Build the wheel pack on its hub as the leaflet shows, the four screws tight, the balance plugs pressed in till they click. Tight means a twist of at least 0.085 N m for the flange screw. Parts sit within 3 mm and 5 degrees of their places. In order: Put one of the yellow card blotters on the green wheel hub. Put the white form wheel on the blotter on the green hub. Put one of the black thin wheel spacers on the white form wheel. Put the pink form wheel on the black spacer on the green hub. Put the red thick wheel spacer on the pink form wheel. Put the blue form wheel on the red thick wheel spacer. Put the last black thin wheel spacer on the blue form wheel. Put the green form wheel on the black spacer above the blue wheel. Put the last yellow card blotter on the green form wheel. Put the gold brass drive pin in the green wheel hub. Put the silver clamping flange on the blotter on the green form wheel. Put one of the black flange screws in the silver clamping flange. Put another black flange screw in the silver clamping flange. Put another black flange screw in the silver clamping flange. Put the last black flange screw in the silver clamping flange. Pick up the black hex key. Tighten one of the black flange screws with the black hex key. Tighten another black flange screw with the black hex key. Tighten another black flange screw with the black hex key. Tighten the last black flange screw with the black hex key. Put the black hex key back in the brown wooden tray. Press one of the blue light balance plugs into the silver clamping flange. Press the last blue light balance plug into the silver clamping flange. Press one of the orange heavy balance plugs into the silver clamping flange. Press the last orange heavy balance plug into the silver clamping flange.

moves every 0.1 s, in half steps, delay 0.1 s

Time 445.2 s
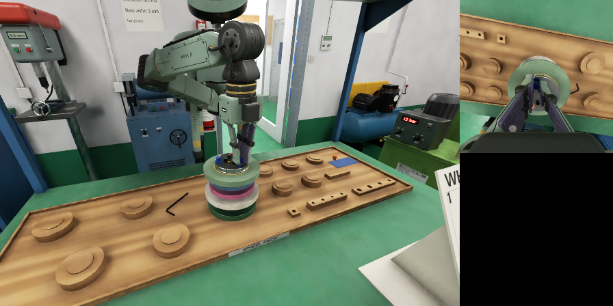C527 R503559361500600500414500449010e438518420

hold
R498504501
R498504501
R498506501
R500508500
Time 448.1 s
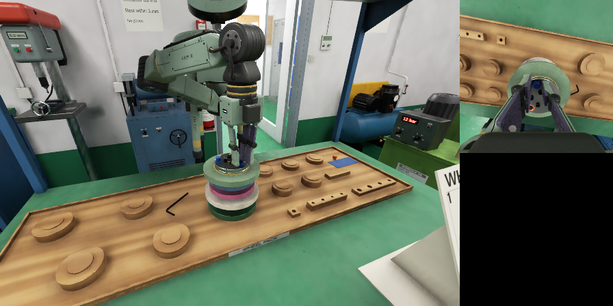C527 R503559361500600499414500449019e438519420

R546484535
R566498549e518508481
R578512560e522514476
R587526567e529506478
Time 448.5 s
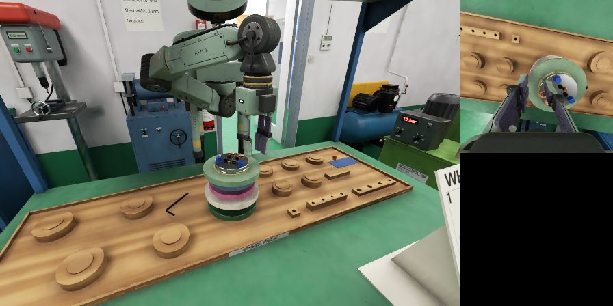C527 R512556367500600499414500449030e441518418

R591534569e536498480
R590534565e546514468
R590534565e550530460
R590534565e556520464
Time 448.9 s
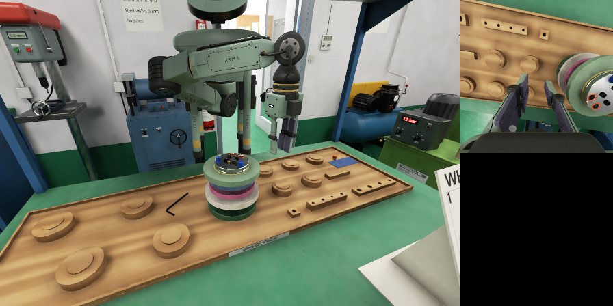C527 R534564383500600499414499449030e449519413

R594532566e563504472
R593530565e573496477
R592532563e576520469
R590536565502500499500e580532468
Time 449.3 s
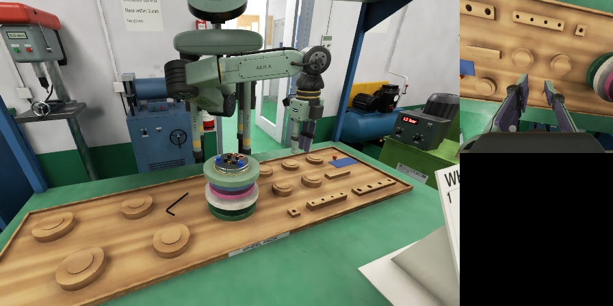C527 R553570396500600499414499449030e462521406

R592536566
R592534566
R589532566
R587532565e589504499
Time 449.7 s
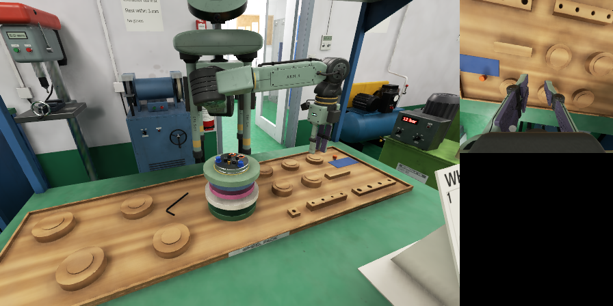C527 R573578411500600499414499449030e481526401

R586534566e592504505
R586534569e594508508
R582534564e590512512
R570530551e576512514
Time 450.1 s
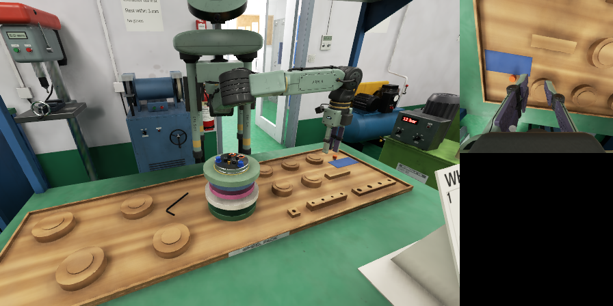C527 R591585425500600499414499449030e502527402

R551522535e553510512
R530512519
R511504506
R503500500
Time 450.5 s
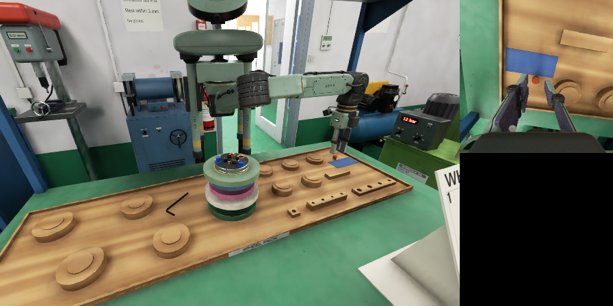C527 R601589431500600500414500449030e514529404

hold
hold
R498500501499494498497
R498500501497488497500
R496500501493480495500
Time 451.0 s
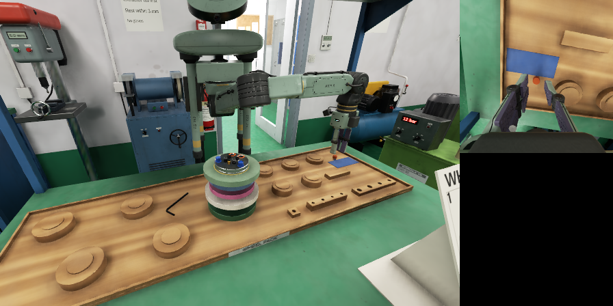C527 R601589431501600499415500448030e514529404

R493500501491472492500
R491500502489466491500
R493502501491468492500e479496494
R496502501493474492500
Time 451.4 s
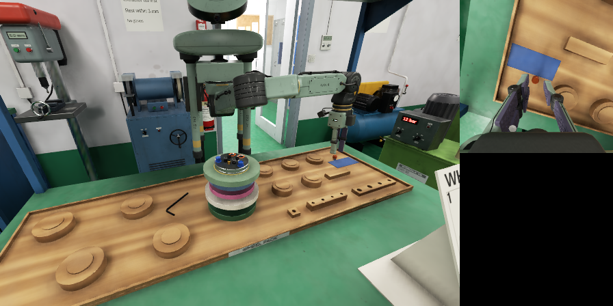C527 R600589432506600494426500432027e511529403

R497500500496484495500
R498500501
R498500501500498500500
hold
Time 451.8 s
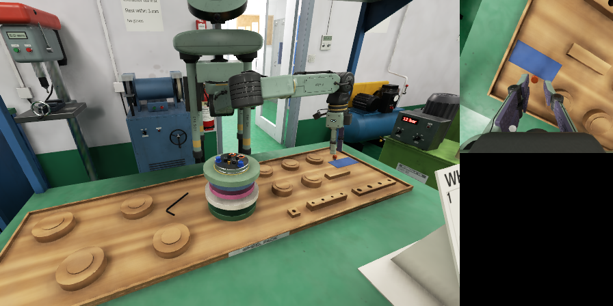C527 R599590432511599491436500423027e509529402

R500500500
R500500500500498500500
R502502499500488500500
R500504497500474500500
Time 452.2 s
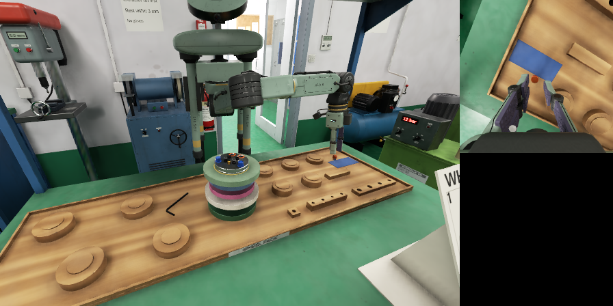C527 R599590432511599492436500423027e509529402

R500506497500456500500
R500510497500446500500e491518492
R500518497500456500500
R500526497500474500500
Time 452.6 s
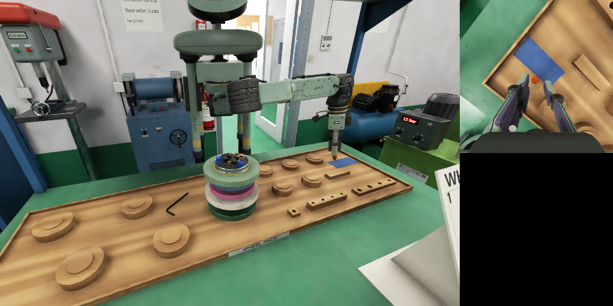C527 R599591431513599495461500408027e507533401

R500526497500488500500
R502520499
R500514500
R498508501499500498473
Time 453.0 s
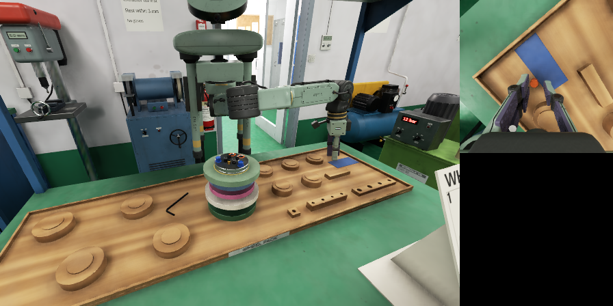C527 R599595431513599497473500404027e507536400

R500504500
R500502500500500500500
hold
R500500500
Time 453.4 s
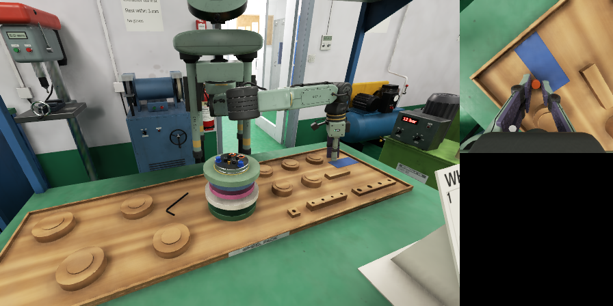C527 R599597431514599496473500404017e507537400

hold
hold
hold
hold
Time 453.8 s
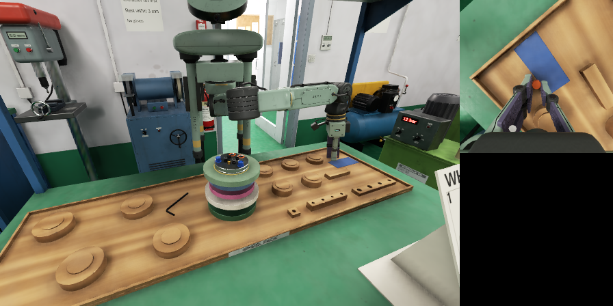C527 R599597431514599496473500404014e507537400

hold
R500494500
R499488498501502502500
R495480494502514506500
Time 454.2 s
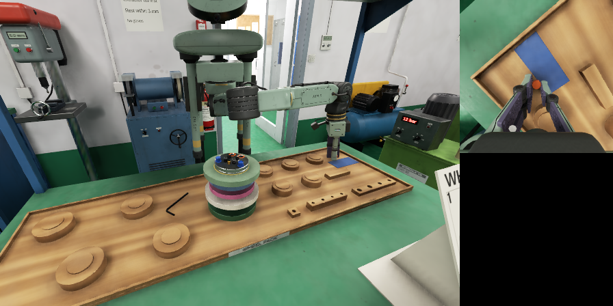C527 R599596431514599496473500404014e507537400

R488476489505528512500
R479480481510544521500e509480508
R472484474515560527500e509482508
R468486469522570529500e500492503
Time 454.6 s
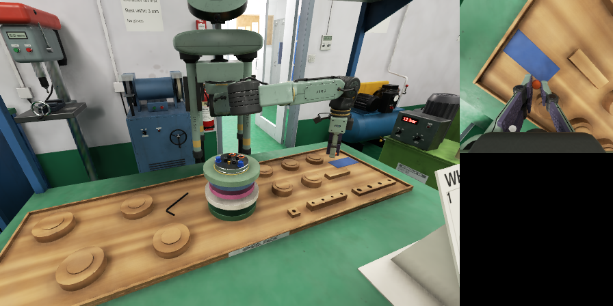C527 R595592428502600500450501414014e508534401

R464488470526574527500e489502496
R463490469529576525500e474510491
R462488472531578521500e460514487
R465488472536576514500e442520484
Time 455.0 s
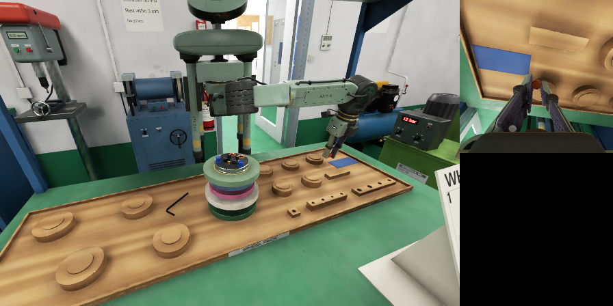C527 R588589422490597523411502454014e505533400

R464486468538576510500e425524483
R466486466538576504500e410530485
R467486468538578499500e396532490
R470488471538576491500e381538497
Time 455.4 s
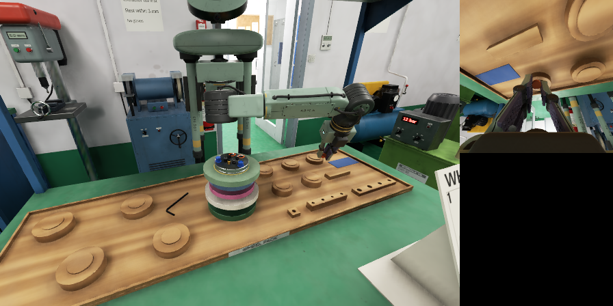C527 R581586415506586551401501510014e490538397

R471488470536576487500e372540508
R473486468534576481500e362540521
R473484465531576478500
R470482462527576474500
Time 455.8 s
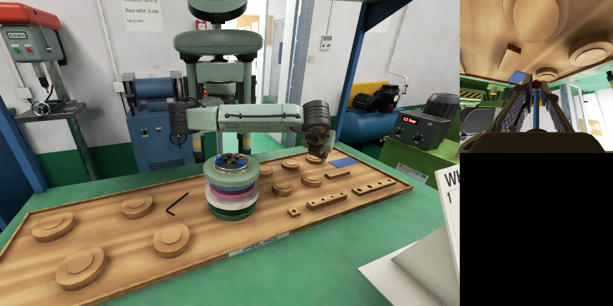C527 R575583408547568556422501563014e463546399

R469484464524576469500
R467486462518576466500e368540577
R469490461514576464500e385520584
R470504460508576464500e399506585
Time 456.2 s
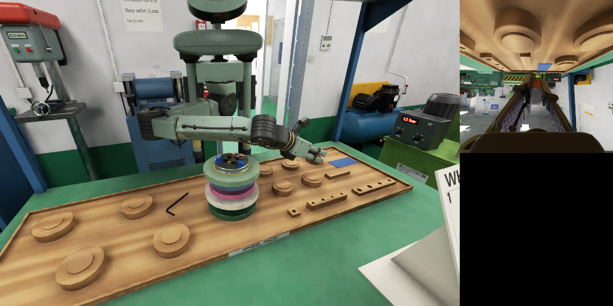C527 R568580400584546528468501595014e434555412

R470520465504570465500e425486572
R476532476499554472500
R483542483499540480500
R491536492499522490500
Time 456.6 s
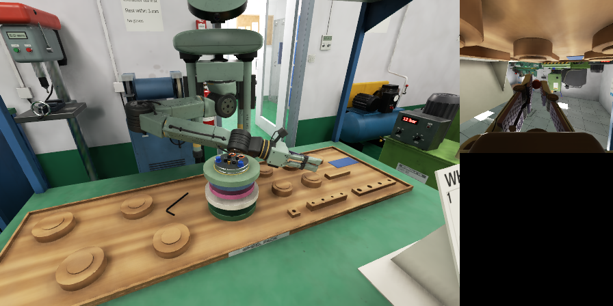C527 R563583394596526490511500599014e418553426

R495526497
R500514500
R502508499
hold
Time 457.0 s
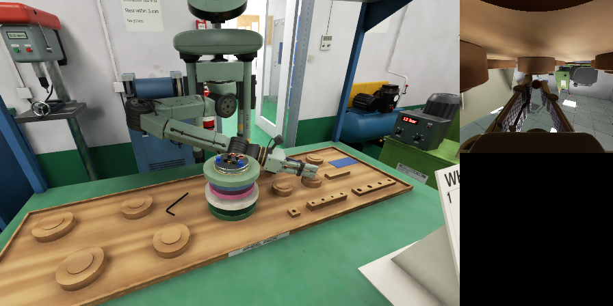C527 R561589393596521480520500598014e418552426

hold
R500502500500500500500
hold
R500502500500500500514
hold
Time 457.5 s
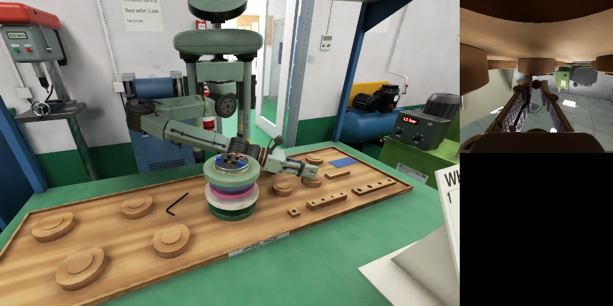C527 R562589393596521480520500598014e418552426

hold
hold
hold
hold
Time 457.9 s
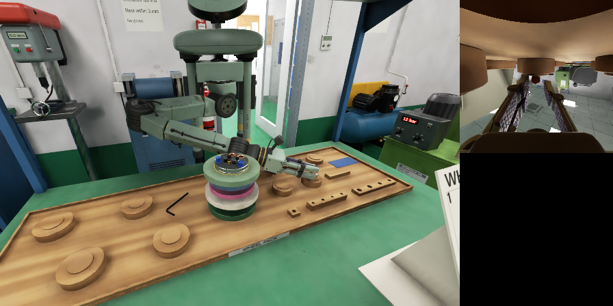C527 R562589393596521480520500598028e418552426

R499498498
R499492498
R504486507501496504500
R513480518501490510500
